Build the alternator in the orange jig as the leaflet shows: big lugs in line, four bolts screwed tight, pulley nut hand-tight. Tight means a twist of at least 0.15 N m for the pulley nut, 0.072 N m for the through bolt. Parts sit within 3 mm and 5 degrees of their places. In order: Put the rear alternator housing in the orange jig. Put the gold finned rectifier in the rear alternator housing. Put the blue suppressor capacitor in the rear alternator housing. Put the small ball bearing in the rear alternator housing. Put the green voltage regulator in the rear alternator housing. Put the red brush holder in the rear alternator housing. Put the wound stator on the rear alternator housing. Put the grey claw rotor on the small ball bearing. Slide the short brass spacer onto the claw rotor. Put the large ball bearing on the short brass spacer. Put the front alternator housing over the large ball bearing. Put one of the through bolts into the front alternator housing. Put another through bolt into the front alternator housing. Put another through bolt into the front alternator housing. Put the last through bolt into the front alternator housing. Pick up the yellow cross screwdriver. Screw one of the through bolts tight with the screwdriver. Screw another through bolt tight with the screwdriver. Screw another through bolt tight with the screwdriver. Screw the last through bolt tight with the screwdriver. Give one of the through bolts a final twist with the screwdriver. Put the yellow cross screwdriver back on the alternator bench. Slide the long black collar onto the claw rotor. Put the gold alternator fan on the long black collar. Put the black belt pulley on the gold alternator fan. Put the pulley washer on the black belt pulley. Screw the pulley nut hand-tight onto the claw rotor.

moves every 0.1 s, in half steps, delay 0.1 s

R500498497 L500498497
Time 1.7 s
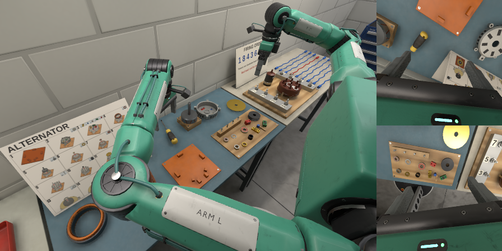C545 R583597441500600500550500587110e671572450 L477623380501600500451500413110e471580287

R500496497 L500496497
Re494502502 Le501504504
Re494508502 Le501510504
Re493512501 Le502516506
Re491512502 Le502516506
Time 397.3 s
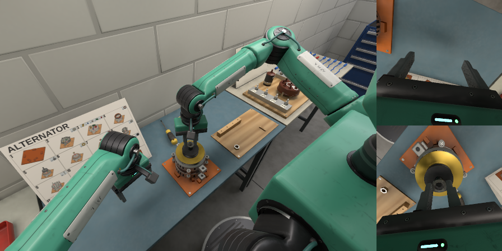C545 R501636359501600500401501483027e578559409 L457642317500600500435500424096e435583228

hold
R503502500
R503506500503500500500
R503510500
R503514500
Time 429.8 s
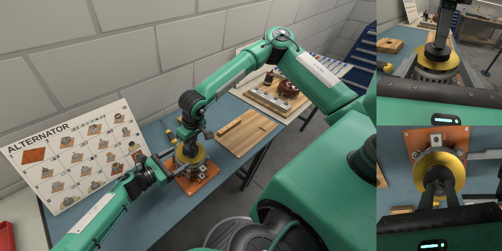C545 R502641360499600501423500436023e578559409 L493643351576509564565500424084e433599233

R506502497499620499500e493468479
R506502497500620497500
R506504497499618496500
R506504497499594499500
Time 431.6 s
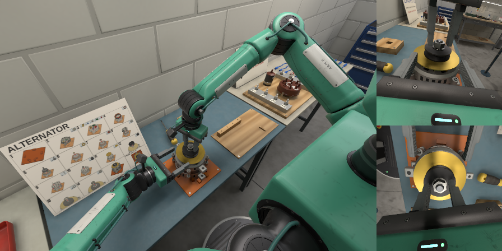C545 R502641360500600500418500558036e577548403 L493643351576509564565500424084e433599233

R504498499500402500500
R504500499500386500500
R501498499500382500500
R501498499501384501500
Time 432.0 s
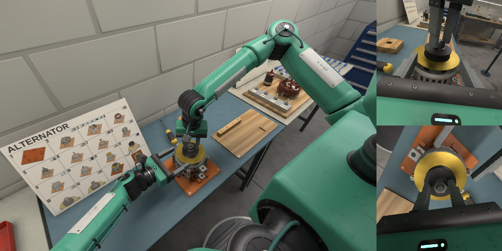C545 R502641360501600500400501491036e577554406 L493643351576509564565500424084e433599233

R503498500500382503500
R504500502499382501500
R503498500500382500500
R503498500501382501500e497528508
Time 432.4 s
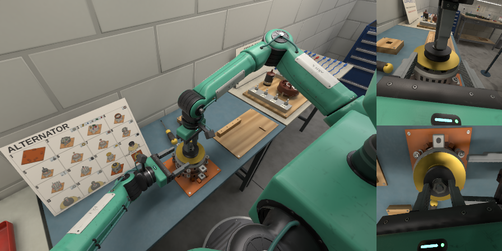C545 R502641360500600500442500418036e578562410 L493643351576509564565500424084e433599233

R504498499501382501500
R503498500500382503500
R503500500499382501500
R503500500500382500500e500520506
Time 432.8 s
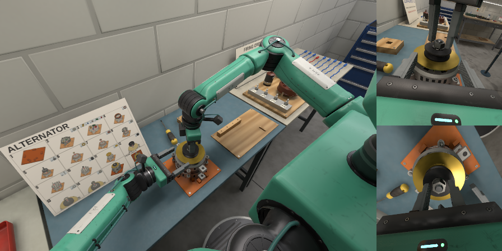C545 R502641360500600500526500403036e578568412 L493643351576509564565501424084e433599233

R503500500501382501500
R501498499501382501500
R503498500500382500500
R503498500500382500500
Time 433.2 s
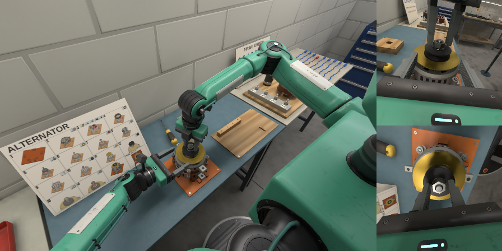C545 R502641360500600500595500468036e578574414 L493643351576509564565501424084e433599233

R503498500500382500500 L508500506
R503498500501382501500 L522500520
R503498500501384501500e500512503 L535502533500502497500
R503498500500384500500 L543502536
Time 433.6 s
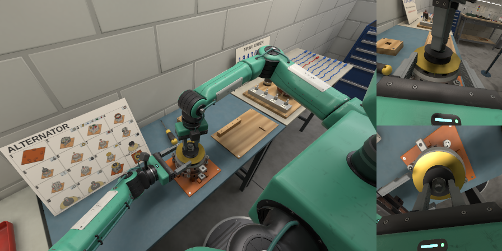C545 R502641360500600500590500543036e578577415 L495643354576509564564500423084e432600236

R501500499500382500500 L542504532500500500500
R501500499500382500500 L535502525
R501498499501396501464 L524500516500500500460
R504498499500440500500 L513500507500500500460
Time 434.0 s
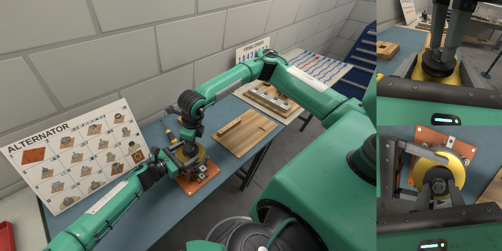C545 R502641360500600500527500596036e577580415 L503644360577508564564500423084e431603245

R504498499500480500500 L506498503500500500460
L503498500500500500490
R503500500500514500500 L503500500500500500490
R503502500500554500500 L503504500500498500490
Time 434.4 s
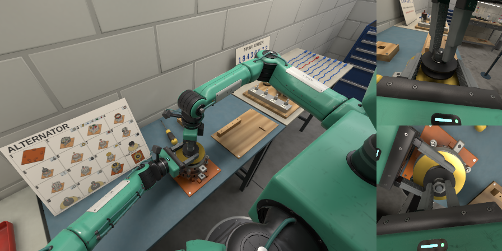C545 R502641360500600500511500599023e577581415 L503644361577508564564500423068e431604246

R504504499500592500500e501486499 L503510500
R504504499500610500500 L503518500499500501500
R503504500499612499500 L503522500e500504514
R503506500499612499500 L503524500e498500510
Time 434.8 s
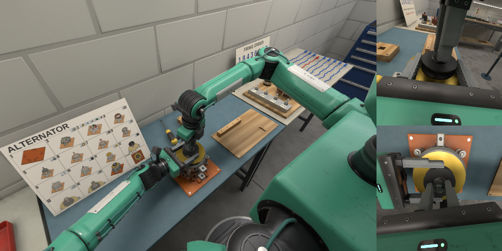C545 R502641360500600500577500564023e578578415 L503645361577507564564500423068e431605247

R503506500499612499500 Le498498510
R503506500499612499500
R504508499499612499500
R504508499499612499500
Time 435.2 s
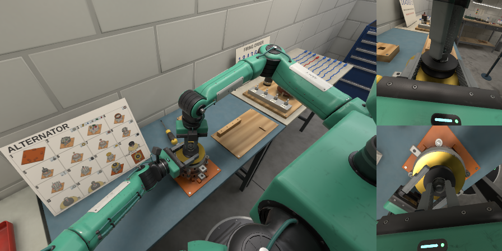C545 R502641360499600500599501487023e578575414 L503645361577506564564500423068e431604247

R504508499499612499500
R504508499499612499500e497484494
R504510499499612499500e496482493
R504510499499612499500e496484493
